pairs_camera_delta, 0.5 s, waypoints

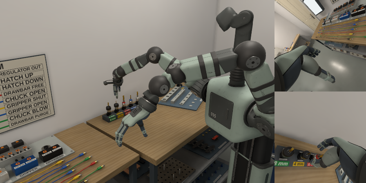R -140 26 1556, 4 94 35, -19 -34 92, 42, tips 12 12 105, 20 66 105, 5 66 105, -9 34 55. L -18 158 793, 3 94 35, 93 -15 34, 81, tips 13 10 103, 18 -89 104, 3 -89 105, -11 -90 102. Base. Camera 1579, -3 -94 -35

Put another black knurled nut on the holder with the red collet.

R: position x=+3 y=-9 z=-5 rotation rx=-0.7 ry=-19.6 rz=-7.1 thumb thumb_x=+0 thumb_y=+0 thumb_z=+0 index index_x=+0 index_y=+0 index_z=+0 middle middle_x=+0 middle_y=+1 middle_z=+0 ring ring_x=+0 ring_y=+0 ring_z=+0 | L: rotation rx=-0.1 ry=+0.0 rz=+0.1 | base forward=+0 left=+0 turn_left=+0.0
